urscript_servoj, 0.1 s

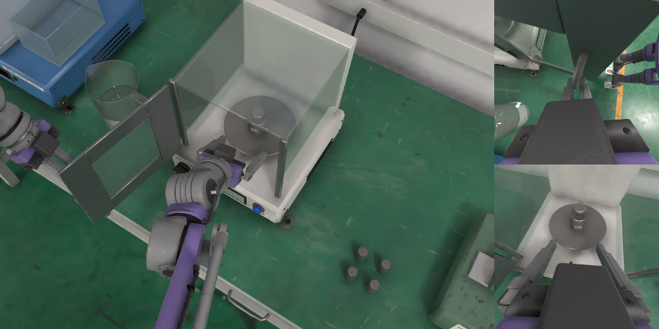R joints -23 24 114 -25 34 28, 640 59 140, 78 11 -62, 14 -99 0, 80. L joints 29 6 104 38 93 -107, 401 257 183, 13 -56 -82, -97 -23 0, 10. Torso joints 280. Camera 204 -233 1034, 40 26 -88, 54 -84 0
servoj([-0.4054, 0.4222, 1.9864, -0.4430, 0.5871, 0.4961]) # right
rq_move(0) # right
servoj([0.5001, 0.1122, 1.8188, 0.6577, 1.6266, -1.8678]) # left
rq_move(223) # left
set_torso([0.280])

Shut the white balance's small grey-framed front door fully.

servoj([-0.4287, 0.2925, 2.0428, -0.4708, 0.6006, 0.5315]) # right
servoj([0.4517, 0.0186, 1.8393, 0.6733, 1.5336, -1.7365]) # left
rq_move(255) # left
